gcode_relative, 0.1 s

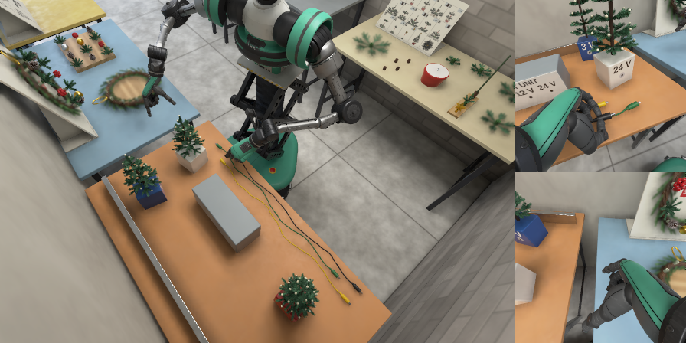R 471 -223 892, 3 51 -86, 84 -48 -26, 72, tips 15 -12 123, 16 105 124, 6 44 74, -10 40 66, -22 39 60. L 411 134 813, -9 -44 -89, -98 20 0, 0, tips 18 -35 106, 18 -57 108, 7 -44 65, -10 -41 58, -21 -40 52. Base. Camera 890 621 1776, -42 -31 -85, -62 78 2

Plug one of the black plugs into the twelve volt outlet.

T1 G91 G1 X0.0 Y0.0 Z0.0 A0.0 B0.0 C0.0 S72.0
T2 G91 G1 X0.0 Y0.0 Z0.0 A0.0 B0.0 C0.0 S0.0
T2 M100 (middle) 0.0 -1.0 -0.4
T2 M100 (ring) 0.0 -0.6 -1.2
